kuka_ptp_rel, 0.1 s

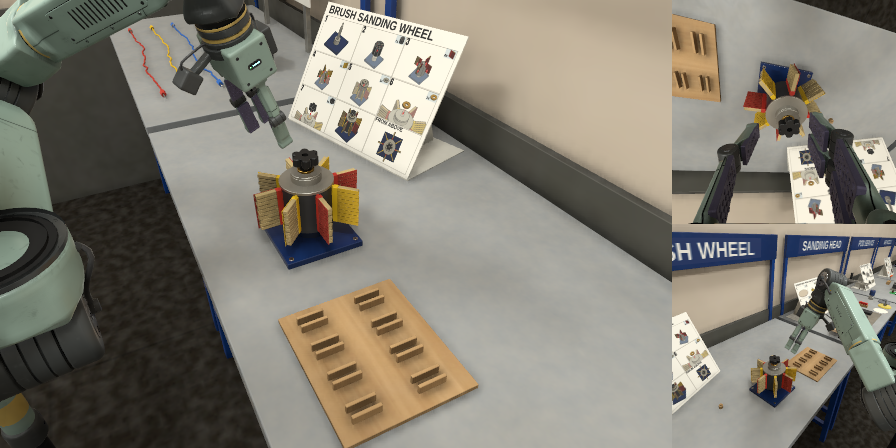R joints -96 110 47 120 67 104 134, 553 180 1095, 30 16 -94, -21 97 10, 56. Torso joints 600. Base. Camera 367 -442 1396, 34 73 -60, 90 -43 -2

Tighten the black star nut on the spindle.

END
